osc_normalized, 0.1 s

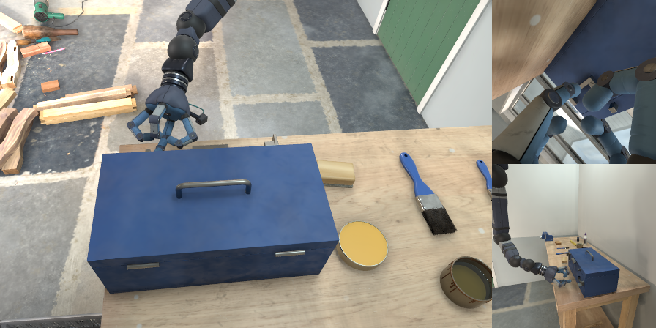R 209 -319 69, 63 -68 -38, 26 -28 92, 7, tips 0 0 147, 23 0 108, 0 23 108, -23 0 108. Base. Camera 707 -506 706, -45 41 -79, 60 79 6

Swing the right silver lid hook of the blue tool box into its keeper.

[-0.039, -0.104, -0.020, 0.011, -0.001, -0.038, 0.91, 0.000, 0.000, 0.000, 0.000, 0.000, 0.000, 0.000, 0.000, 0.000, 0.000, 0.000, 0.000, 0.000, 0.000, 0.000]
